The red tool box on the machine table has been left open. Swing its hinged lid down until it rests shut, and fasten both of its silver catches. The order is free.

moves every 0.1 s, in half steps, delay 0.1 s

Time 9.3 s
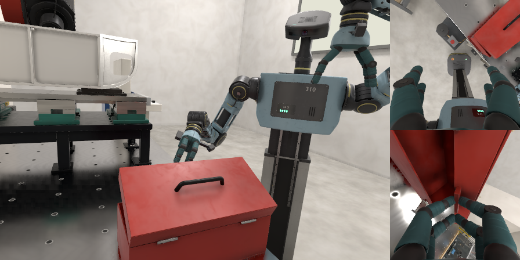C512 R492571426481549415525419447001t519495630i519512628m481505627r481495627e534566540 L598494409500600500406500534112t519566631i519434631m481434631r481566631e670464417

R492572521480502491500i500466478e520484541
R494558515484502491500e506484531
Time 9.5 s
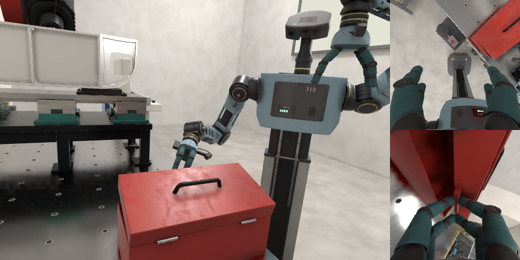C512 R491578428483544412522414454001t519494630i519511628m481505627r481495627e536565544 L598494408500600500406500534112t519566631i519434631m481434631r481566631e670464417

R498544510487502494500e498486520
R499534509491502496500
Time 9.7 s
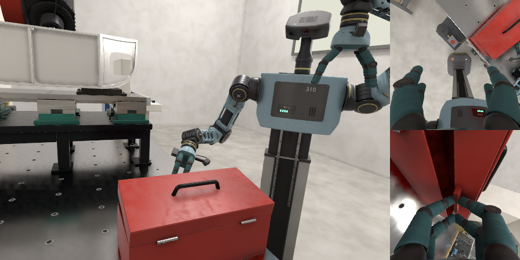C512 R491582429484540410520412458001t520494630i519511628m481505627r481495627e536563546 L598494408500600500406500534112t519566631i519434631m481434631r481566631e670464417

R498524506494500498500
R499518504497500498500
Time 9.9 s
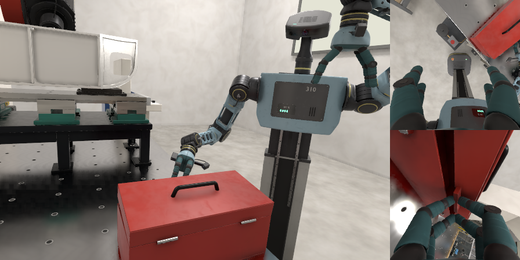C512 R490585429484537409519410460001t520494630i519511628m481505627r481495627e536563547 L598494408500600500406500534112t519566631i519434631m481434631r481566631e670464417

R499512504497500498500
R499510504
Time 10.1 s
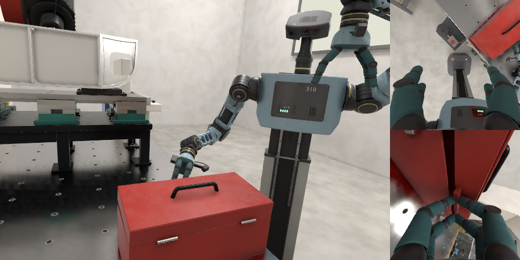C512 R490586429484536408518409462001t520494630i519511628m481505627r481495627e535562547 L598494408500600500406500534112t519566631i519434631m481434631r481566631e670464417

R501508503498500499500
R501508503498500499500
